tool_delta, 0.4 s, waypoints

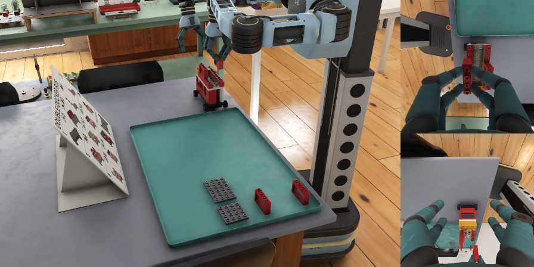R -48 592 1661, 11 94 -33, 95 0 31, 80, tips 19 -48 131, 19 48 131, -19 48 131, -19 -48 131. L 51 553 1451, 3 100 0, -96 3 -28, 9, tips 19 12 130, 19 -13 130, -19 -12 131, -19 12 131. Base. Camera 1510, -2 52 85, 100 3 0

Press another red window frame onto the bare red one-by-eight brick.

R500500500500500500501t500500500i500500500m500500500r500500500 L476503530499498500491t500479489i500534478m500536476r500465477 B500500500
